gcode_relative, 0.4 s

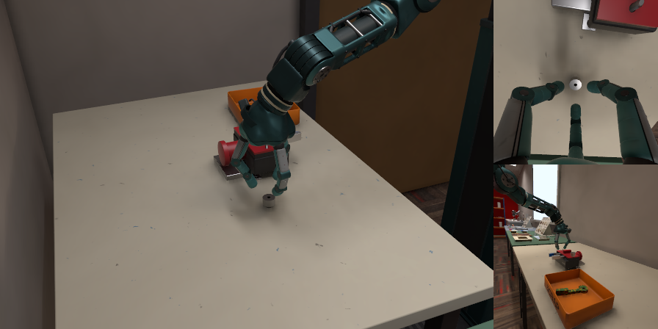R 538 107 57, -2 0 -100, -94 34 1, 43, tips 0 -30 152, 26 15 152, -26 15 153. Base. Camera 782 850 535, -23 -84 -49, -96 28 -3

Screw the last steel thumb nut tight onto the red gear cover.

G91 G1 X0.5 Y0.3 Z-4.2 A-0.4 B-0.6 C3.9 S42.7
